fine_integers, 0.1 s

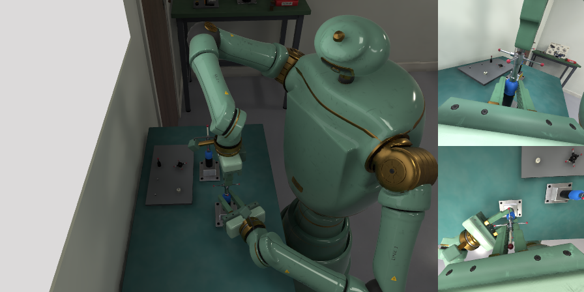R 404 -5 175, 0 0 -100, -20 -98 0, 12. L 406 -7 92, 8 -99 -10, -100 -8 0, 24. Base. Camera 665 535 895, -29 -65 -70, -91 41 -1
40366,-516,17488,31217,-3233,-58,1197,40570,-669,9163,13506,-12404,12165,2368,0,0,0

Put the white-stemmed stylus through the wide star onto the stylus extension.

40445,-420,17444,29393,-11086,23,883,40617,-670,9121,13511,-12412,12175,28,3,1,-1
